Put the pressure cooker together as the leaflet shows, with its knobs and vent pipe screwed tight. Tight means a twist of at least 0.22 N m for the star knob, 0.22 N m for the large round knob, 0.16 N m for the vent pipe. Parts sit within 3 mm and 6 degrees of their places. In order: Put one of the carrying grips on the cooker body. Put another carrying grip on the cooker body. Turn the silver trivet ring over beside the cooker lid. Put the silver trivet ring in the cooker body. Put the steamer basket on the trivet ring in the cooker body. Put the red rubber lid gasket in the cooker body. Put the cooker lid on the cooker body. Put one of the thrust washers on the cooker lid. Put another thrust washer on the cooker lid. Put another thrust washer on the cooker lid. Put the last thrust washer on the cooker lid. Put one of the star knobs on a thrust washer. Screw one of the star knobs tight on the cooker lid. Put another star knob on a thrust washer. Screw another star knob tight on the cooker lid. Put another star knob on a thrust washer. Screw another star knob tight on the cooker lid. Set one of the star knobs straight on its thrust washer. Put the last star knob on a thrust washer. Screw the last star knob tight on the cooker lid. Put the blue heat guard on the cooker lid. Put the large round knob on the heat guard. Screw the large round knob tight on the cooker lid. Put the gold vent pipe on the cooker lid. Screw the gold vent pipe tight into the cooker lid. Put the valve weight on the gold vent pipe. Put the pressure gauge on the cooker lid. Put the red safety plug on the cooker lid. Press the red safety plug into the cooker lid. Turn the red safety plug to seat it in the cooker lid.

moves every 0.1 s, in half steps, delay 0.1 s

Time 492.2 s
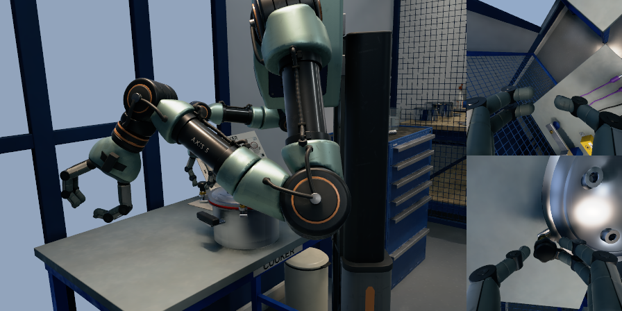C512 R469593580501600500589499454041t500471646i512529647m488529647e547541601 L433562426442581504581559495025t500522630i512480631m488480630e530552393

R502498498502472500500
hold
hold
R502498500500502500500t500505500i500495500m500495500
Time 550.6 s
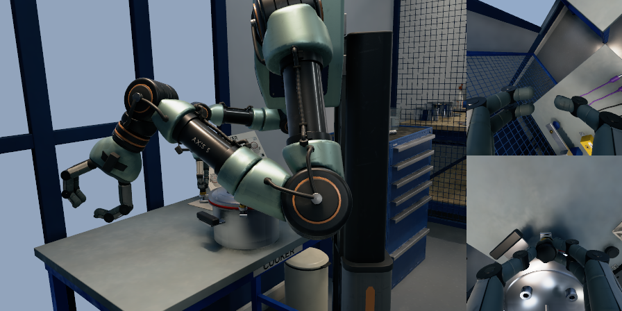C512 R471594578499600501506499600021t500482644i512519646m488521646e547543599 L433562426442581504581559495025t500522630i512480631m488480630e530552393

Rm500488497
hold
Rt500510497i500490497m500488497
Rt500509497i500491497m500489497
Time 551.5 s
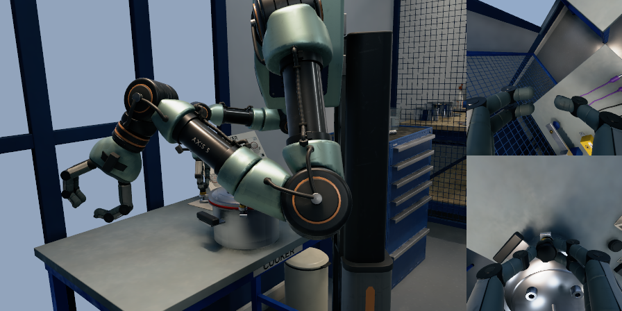C512 R471594578499600501513499599021t500482644i512520646m488521646e547543599 L433562426442581504581559495025t500522630i512480631m488480630e530552393

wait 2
Rt500510497i500490497m500489497
R500506502500510500500t500508497i500491497m500490497
R500506502500524500500t500507498i500492498m500491498
R500506500500526500500t500507498
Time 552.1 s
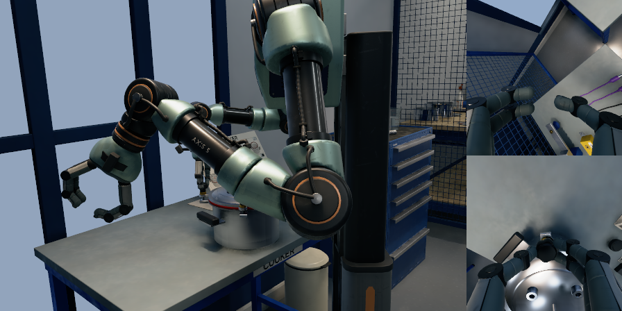C512 R471594578499600501515499599021t500482645i512520646m488521647e547543599 L433562426442581504581559495025t500522630i512480631m488480630e530552393

R500506500500518500500
hold
Rt500507498i500494498m500492498
R500500498t500507498i500495498m500493498
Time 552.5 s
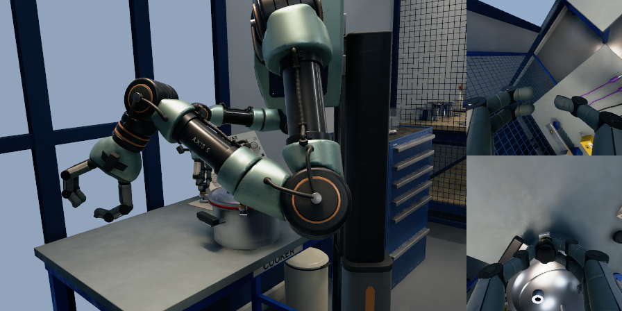C512 R471594579499600501526499597022t500481645i512519647m488520647e547543599 L433562427442581504581559495025t500522630i512480631m488480630e530552393

Rt500506498m500493498
hold
Rt500506498i500493499m500492498
Rt500508497i500491498m500490497
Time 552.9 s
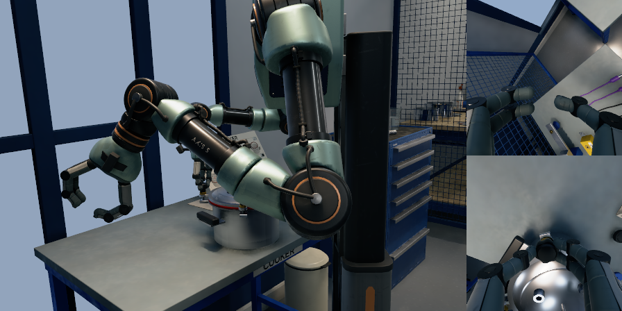C512 R471594578499600501526499596022t500481645i512520646m488521647e547543599 L433562426442581504581559495025t500522630i512480631m488480630e530552393

Rt500510497i500490498m500489497
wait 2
Ri500491497m500490497
Rt500507498i500492497m500491498
R500504500498512500500
R500506502498526500500
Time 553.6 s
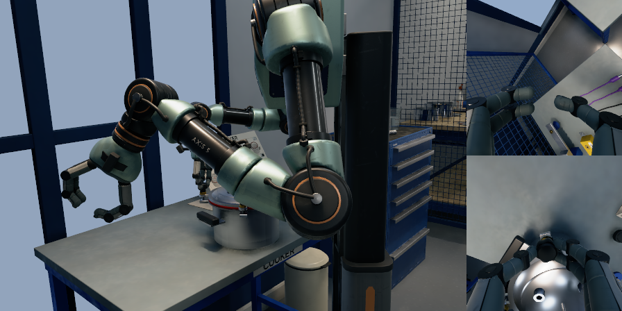C512 R471594578499600501526499596021t500482644i512521647m488521647e547543599 L433562426442581504581559495025t500522630i512480631m488480630e530552393

R500506502500526500500
Ri500492498
R500502498
Rt500507498i500494499m500492498
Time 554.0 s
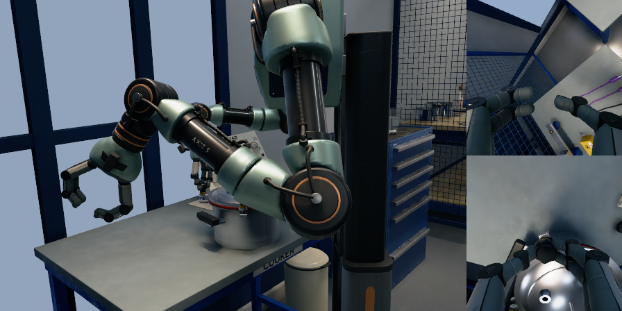C512 R471594579499600501539500592021t500481645i512519646m488520647e547543599 L433562426442581504581559495025t500522630i512480631m488480630e530552393

Rt500507498m500492498
Rt500506498m500492498
Ri500493498m500492498
hold
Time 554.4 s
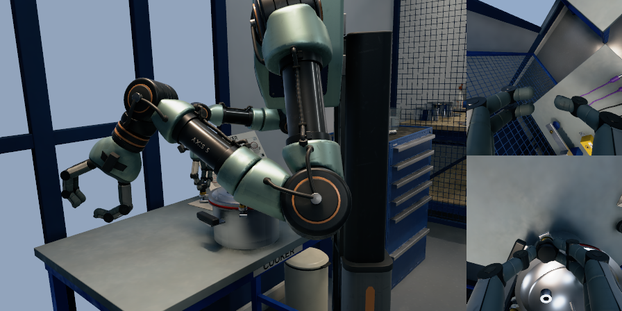C512 R471594578499600501539499592022t500481645i512520647m488521647e547543599 L433562426442581504581559495025t500522630i512480631m488480630e530552393

hold
Rt500507498
Rt500508498i500492498m500491498
hold
R500504500500502500500
Rt500507498
Rt500502499i500496498m500495498
Rt500494500i500503499m500503499
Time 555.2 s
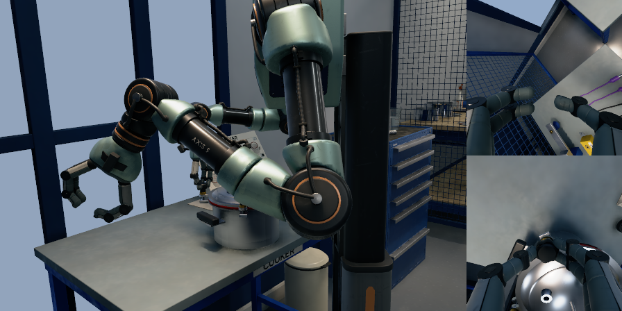C512 R471594578499600501539499592022t500482645i512520647m488521647e547543599 L433562426442581504581559495025t500522630i512480631m488480630e530552393

Rt500490501i500508500m500507500
Rt500491501i500507500
R502498498
hold
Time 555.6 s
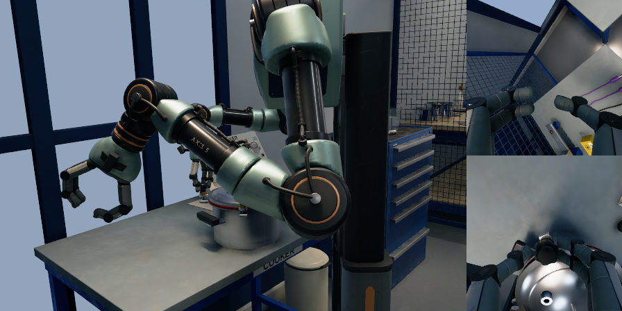C512 R470595578499600501540499592038t500472645i512527647m488527647e547543598 L433562427442581504581559495025t500522630i512480631m488480630e530552393

hold
hold
hold
hold
R502496500
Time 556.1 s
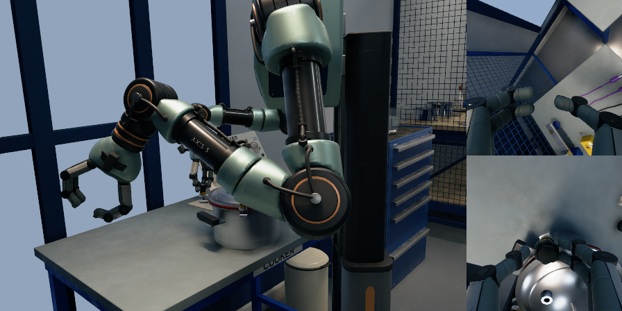C512 R471595578499600501540499592041t500470646i512528647m488528647e547543599 L433562426442581504581559495025t500522630i512480631m488480630e530552393

R502486500
R500474498
R490460497
R476454496500496500500
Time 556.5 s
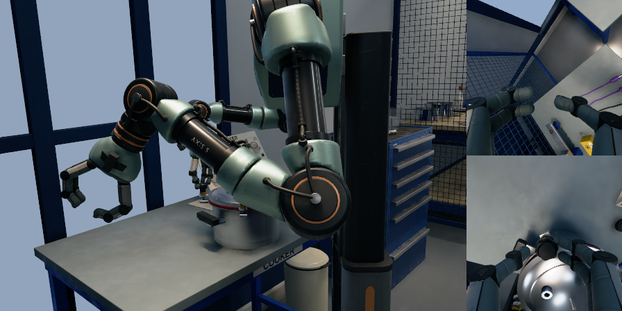C512 R470591578499600501540499592041t500470646i512528647m488528647e546542600 L433562426442581504581559495025t500522630i512480631m488480630e530552393

R443458489500474500500
R415468480500448500500
R404480475495422508500
R406490475491406513500
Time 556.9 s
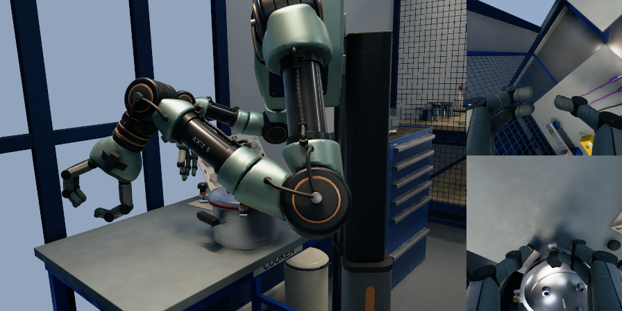C512 R457583576498600500515501599041t500470646i512528647m488528647e533549592 L433562427442581504581559494025t500522630i512480631m488480630e530552393

R417496483493400515500
R425496485497398516500
R427494485503398514500
R425494483507400513500
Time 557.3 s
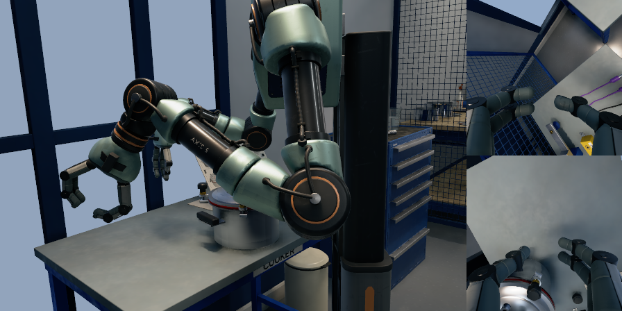C512 R439583572492599491446503584041t500470646i512528647m488528647e518553582 L433562426442581504581559495025t500522630i512480631m488480630e530552393

R421494481515404507500
R420496479524408504500
R424494479518424500500
R429494482507440495500
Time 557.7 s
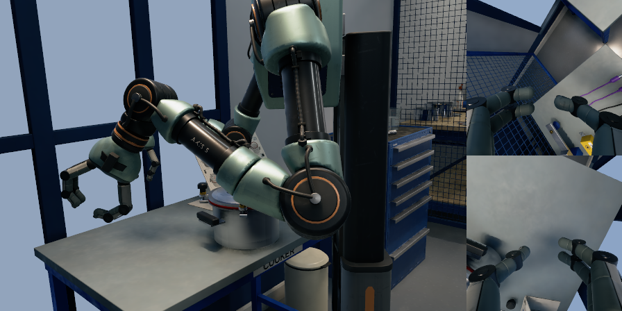C512 R422582569492600496405494531041t500470646i512528647m488528647e502553568 L433562426442581504581559495025t500522630i512480631m488480630e530552393

R445494489503464492500
R460496494505482492500
R480498496
R494498499502500498500
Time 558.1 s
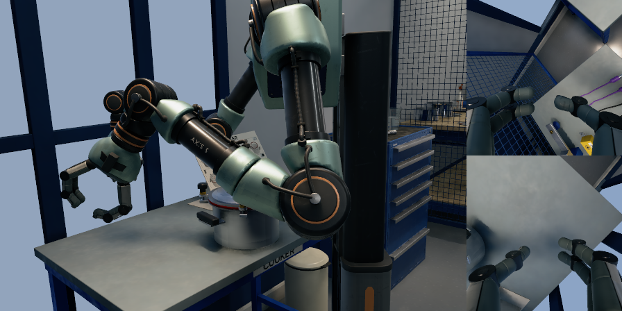C512 R411581567499600498400499508041t500470646i512528647m488528647e487547561 L433562426442581504581559495025t500522630i512480631m488480630e530552393

hold
hold
hold
hold
hold
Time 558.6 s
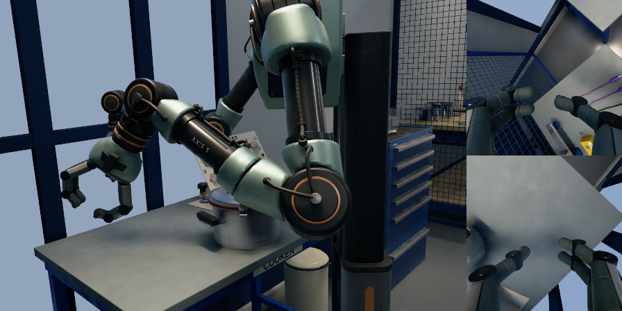C512 R410581567500600499400500509041t500470646i512528647m488528647e486546560 L433562426442581504581559495025t500522630i512480631m488480630e530551393

R502500500
hold
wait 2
B497501500
B489502500
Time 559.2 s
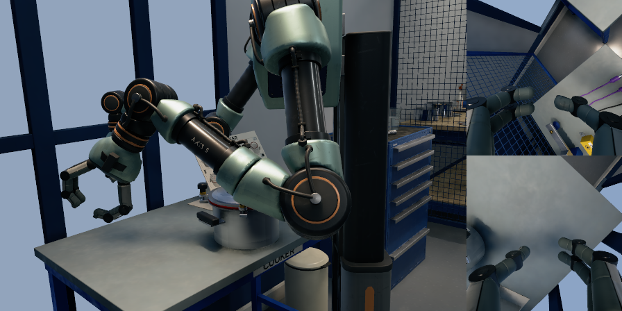C512 R410582567500600499400500509041t500470646i512528647m488528647e486546560 L433562426442581504581559495025t500522630i512480631m488480630e530552393

B478504500
B469506500
R514492499 B459508500
B451509500
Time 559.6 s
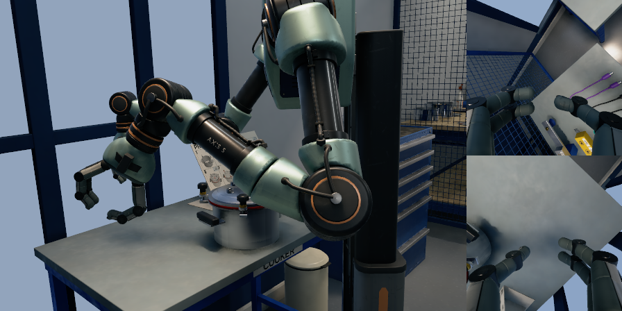C512 R420582565500600499400500509041t500470646i512528647m488528647e494546558 L442562424442581504581558495025t500522630i512480631m488480630e538551391

B444510500
B439511500
B434512501
B432513501
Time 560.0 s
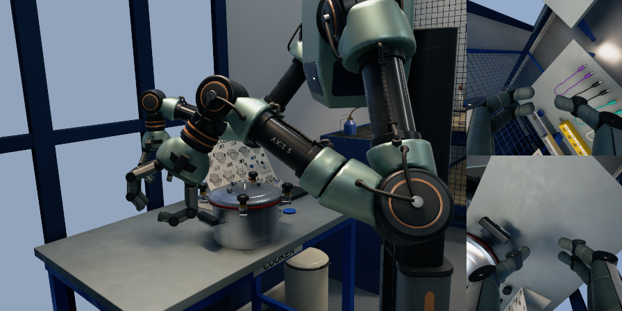C512 R444582559500600499400500509041t500470646i512528647m488528647e516546553 L467562418442581504581558495025t500522630i512480631m488480630e561551385

B432513500
B431513500
B433512500
B436512500
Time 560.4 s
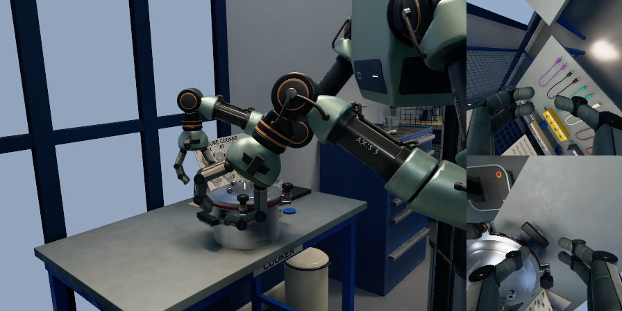C512 R473581551499600499400500509041t500470646i512528647m488528647e544546546 L496562411442581504581559495025t500522630i512480631m488480630e589551379

B442511500
B449509501
B455508501
B465506500
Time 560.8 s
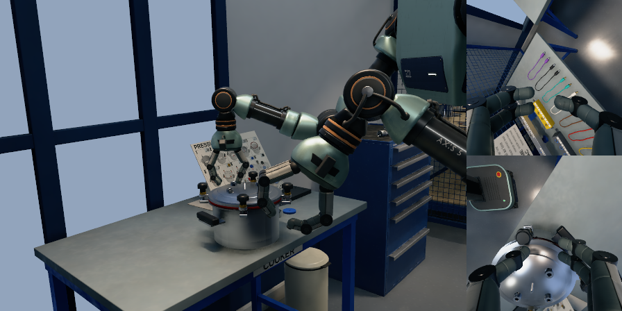C512 R497581545499600499400500509041t500470646i512528647m488528647e569546540 L520562405441581504581559495025t500522630i512480631m488480630e614552373

B474505500
B484503500
hold
hold
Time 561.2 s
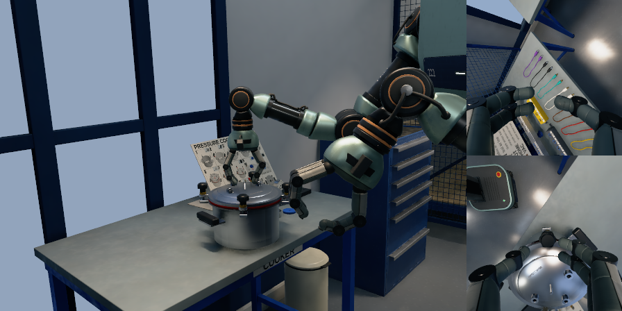C512 R507581543499600499400499509041t500470646i512528647m488528647e581546537 L530562402441581504581559495025t500522630i512480631m488480630e626552370

hold
hold
hold
hold
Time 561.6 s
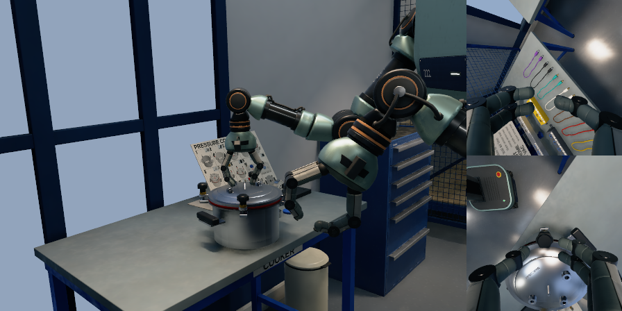C512 R505582543500600499400500509041t500470646i512528647m488528647e581546537 L528562403442581504581558495025t500522630i512480631m488480630e625552370

hold
hold
hold
hold
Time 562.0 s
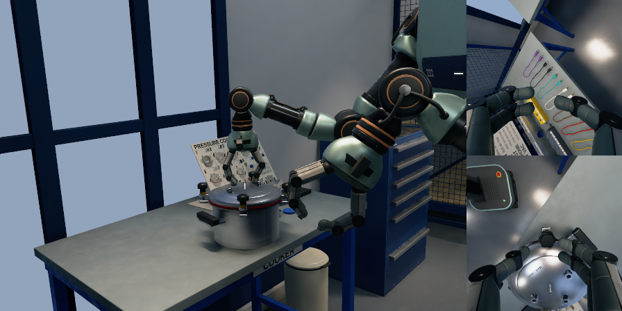C512 R506581543500600499400500509041t500470646i512528647m488528647e581546537 L529562403442581504581559495025t500522630i512480631m488480630e626551370

R500500502
R491500505t500498500i500502500m500502500
R483502509
R483508509
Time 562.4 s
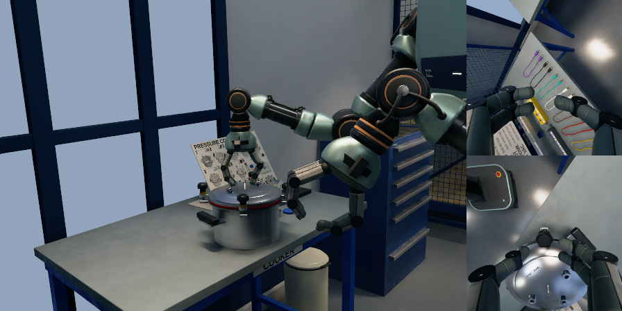C512 R504582544500600499400500509042t500470646i512529647m488529647e580545537 L529562403442581504581559495025t500522630i512480631m488480630e626552370

R491514505
R498512504
hold
hold
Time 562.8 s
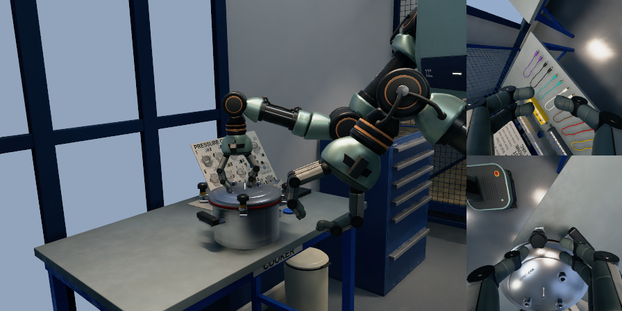C512 R502585545500600499400500508044t500469646i512530647m488530647e578544537 L528562403442581504581559495025t500522630i512480631m488480630e626552370

hold
hold
R510510497500516500500
R519522492500532500500
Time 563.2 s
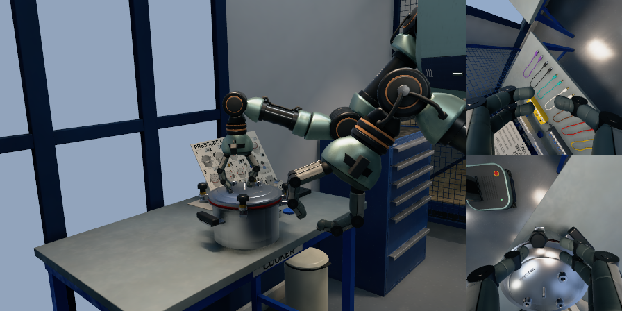C512 R502585545500600499400500510044t500469646i512530647m488530647e578544537 L529562403442581504581559495025t500522630i512480631m488480630e626552370

R519534490500544500500
R515538493500548502500
R510534497500532502500
R504526498
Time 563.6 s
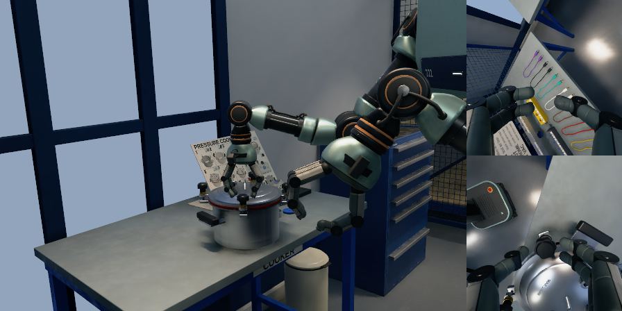C512 R505592543499600499408499539044t500469646i512530647m488530647e582547536 L529562403442581504581559495025t500522630i512480631m488480630e626552370

R502512500500502500500
hold
hold
hold
R502498500
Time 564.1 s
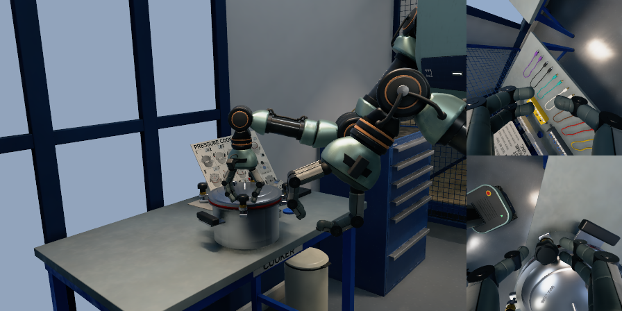C512 R505595543499600499409499541044t500469646i512530647m488530647e583548536 L528562403442581504581559495025t500522630i512480631m488480630e626552370

Rt500504500i500496500m500495500
R500498502t500505500i500495500m500494500
Rt500505500i500495500m500494500
R502498504t500505500i500495500m500494500
Rt500505500i500495500m500494500
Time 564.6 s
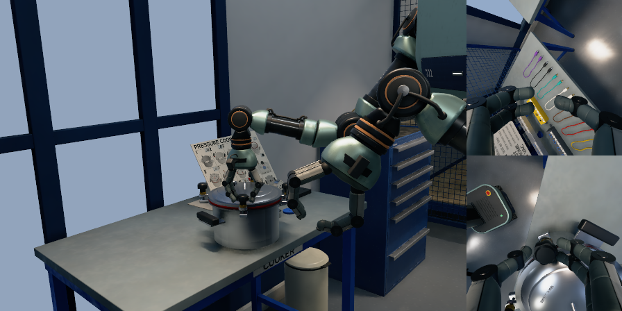C512 R505595543499600499409499541034t500474646i512526647m488524647e583547536 L528562403442581504581559495025t500522630i512480631m488480630e626552370

Rt500505500i500495500m500494500
Rt500505500i500495500m500494499
Rt500506500i500495500m500493499
Rt500506500i500494500m500493499
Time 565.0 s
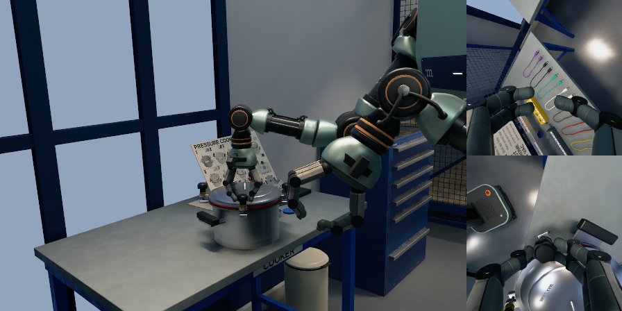C512 R505594543498600499409499541026t500477646i512521647m488520647e583547536 L529562403442581504581559495025t500522630i512480631m488480630e626552370

Rt500507499i500494499m500494499
Rt500503499i500494499m500498499
Rt500505498i500497499m500496499
Rt500506498i500496499m500495499
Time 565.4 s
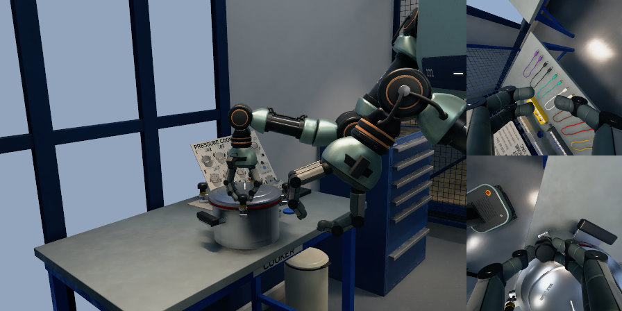C512 R505594543498600499409499541024t500478646i512519647m488520647e583547536 L529562402442581504581559495025t500522630i512480631m488480630e626552370

R504506500500502500500t500502499i500498499m500499499
R504506500500504500500t500505499i500496499m500496499
R504506500500506500500t500508498i500493498m500493498
R504504500500510500500t500512496i500490497m500490497
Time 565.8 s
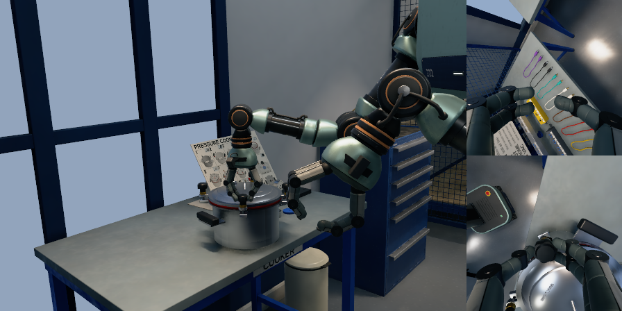C512 R505594543498600499409499542024t500479646i512519647m488520647e583547536 L529562403442581504581559495025t500522630i512480631m488480630e626552370

R504504500500516500500t500513496i500489497m500489497
R502504500500518500500t500511496
R502504500500512498500i500490497m500490497
Rt500509497i500491497
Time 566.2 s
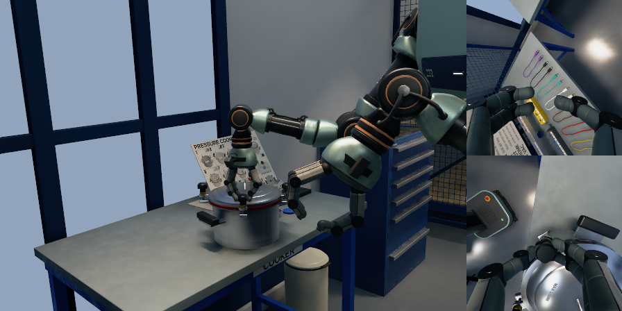C512 R505594543498600499414499550020t500481645i512518647m488520647e583547536 L529562403442581504581559495025t500522630i512480631m488480630e626552370

R504502500500504500500t500509497i500492497
Rm500492498
R504502500t500501500i500499500m500500501
Rt500504499i500495499m500496499
